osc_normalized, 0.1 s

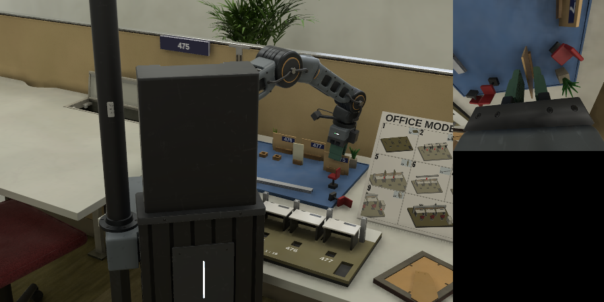R 378 -501 72, 9 11 -99, 76 -65 -1, 19. Base. Camera -1267 136 812, 91 -16 -39, -17 -99 0

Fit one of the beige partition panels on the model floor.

[0.000, 0.000, 0.000, 0.000, 0.000, 0.000, 0.99, 0.000, 0.000, 0.000]
